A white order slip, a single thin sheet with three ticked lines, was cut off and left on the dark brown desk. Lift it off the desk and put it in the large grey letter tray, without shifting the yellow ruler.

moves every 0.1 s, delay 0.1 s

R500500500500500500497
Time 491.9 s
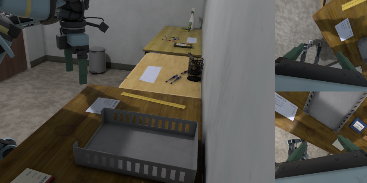C524 R458568424500600500552500415110e401512372 L430564520500600500552500415110e390542576

R501503505500502500500 L497500504e497498506
R502508512500504500489 L493500511e492493514
R504514523500507500500 L488500520e485487524
R505520533500510500481 L484500526e479484531
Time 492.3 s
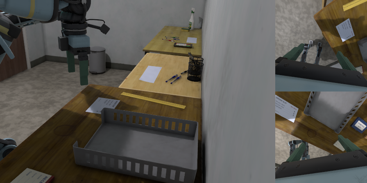C524 R459571427500600500549500413110e403511373 L428564523500600500552500415110e388541579

R507523539500512500500 L484499525e478482529
R507527542500513500480 L489500518e482485520
R507528543501514500500 L494500510e489490511
R507527543501514500492
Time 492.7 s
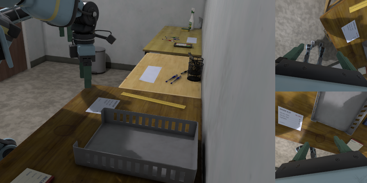C524 R461581444499600499532499405083e415506383 L423564532500600500552500415110e380534590

R508526543501514499500e536500534
R507526543501514499492e539514528 L500501500
R508526542501514500500e536515530
R509526542501514500492e535515534
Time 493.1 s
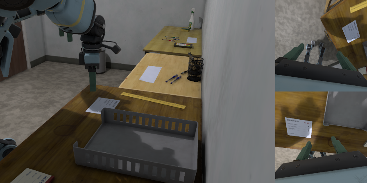C524 R465594465499600499509499400067e434506402 L422564532500600500552500415110e379533591

R509526543500514499500e534520534
R509526543501514499494e533524533
R508525541501513500500e529525532
R507523539501512499497e524524531 L500500500
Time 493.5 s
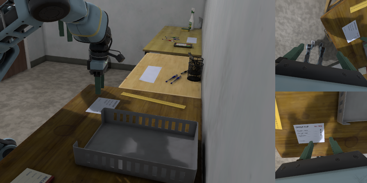C524 R468604480499600499491499400053e445513413 L422563532500600500552500415110e379533591

R505519532501510499500e518522525
R504512522501507500500e512518515
R503506512501504500500e507512507
Re503506502
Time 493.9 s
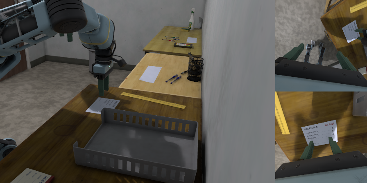C524 R470611492499600500478499402050e454522424 L422564532500600500552500415110e379533591

hold
hold
R500508500500501500500e504509499
R501518500500503500500e508518499
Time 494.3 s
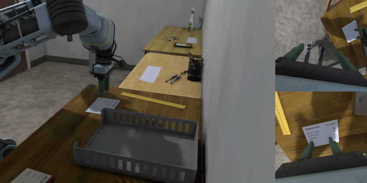C524 R470611493500600500478500403050e454523425 L422564532500600500552500415110e379533591

R502525500500504500500e509523500
R502525501500505499500e508522501
R501521501e506517502
R501516500500501500500
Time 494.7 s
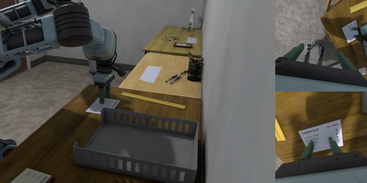C524 R471621493500600500472500404050e458532425 L422564532500600500552500415110e379534591

R500512500
R500510500500500500496
R500507500
R500503499500499500493
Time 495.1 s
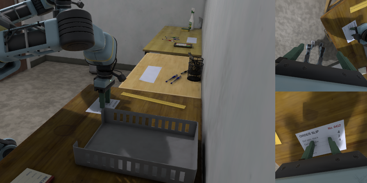C524 R471626493500600500471500404046e459535426 L422564532500600500552500415110e379533591

R500503499500498500500
R500503499500498500490
hold
R499503499500499500490
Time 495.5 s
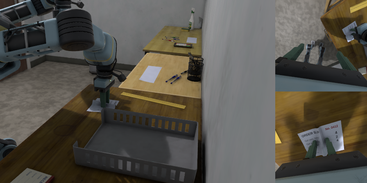C524 R471626493500600500473500404029e459535426 L422564532500600500552500415110e379533591

hold
R500503500500498501490
hold
R500503500500498500495
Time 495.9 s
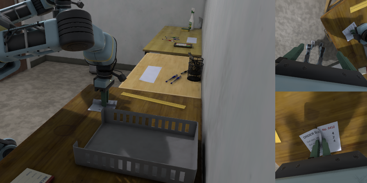C524 R471626493499600500476500403010e459535426 L422564532500600500552500415110e379533591

R500503500500499500495
R500503499499499500500
hold
hold
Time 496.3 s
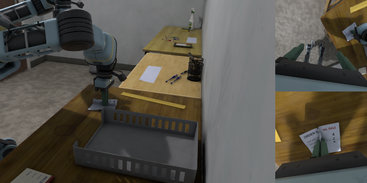C524 R471626493500600500477500403003e459535426 L422564532500600500552500415110e379533591

R500495498
R500486498
R500473499
R501463498
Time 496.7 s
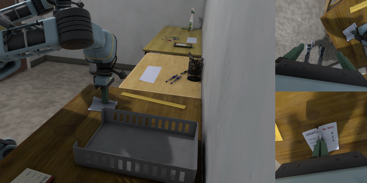C524 R471622493500600499477499403002e459534425 L422564532500600500552500415110e379533591

R503457495
R505457491
R506460490
R505465490e493492485
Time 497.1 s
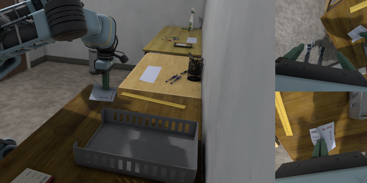C524 R472604490500600500477500403002e455527420 L422564532500600500552500415110e379533591

R503474492
R502484495
R501492498
hold
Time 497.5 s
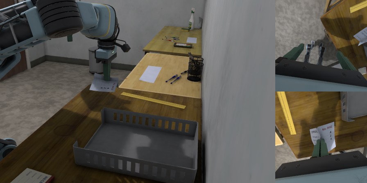C524 R474594487500600500477500403002e452524415 L422564532500600500552500415110e379533591

hold
hold
R504500491
R509499481
R514498470
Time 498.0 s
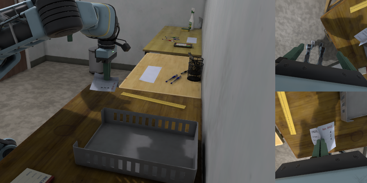C524 R474594486500600499477499403002e452524414 L422564532500600500552500415110e379533591

R518498462
R521499456
R522499454
R522498453500500500500
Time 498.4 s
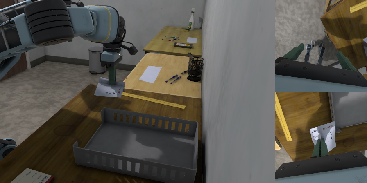C524 R481593471500600500477500403002e449528402 L422564532500600500552500415110e379533591

R522497453e489518472
R522496454e490518476
R523497454
R523498454
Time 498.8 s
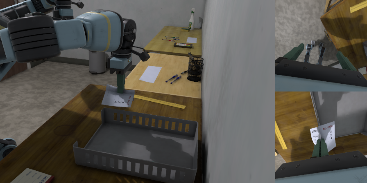C524 R491592450499600500477500403002e444535389 L422564532500600500552500415110e379533591

R523499453
R522502453
R521507455
R519517460
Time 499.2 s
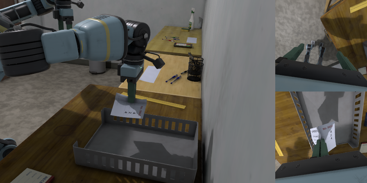C524 R500591430499600500477500403002e440541382 L422564532500600500552500415110e379533591

R515528468
R509538480
R505544490
R503544496
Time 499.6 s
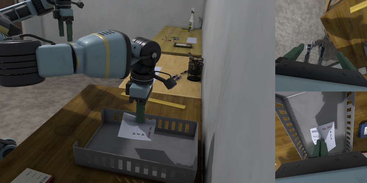C524 R507603416499600500477500403002e439546380 L422564532500600500552500415110e379533591

R501540498
R500531500
R499523501
R500517501
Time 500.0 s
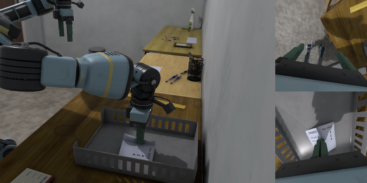C524 R507619415499600500477499403002e440548381 L422564532500600500552500415110e379533591

R501514501
R500508500
hold
hold
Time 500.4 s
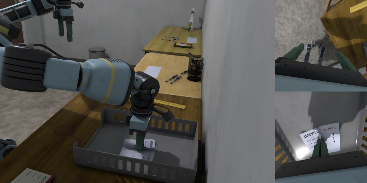C524 R508625415500600500477500403002e441549382 L422564532500600500552500415110e379533591

hold
R500502500500501500514
R500502500500501500530
R500502500500501501500
R500501500500501501526
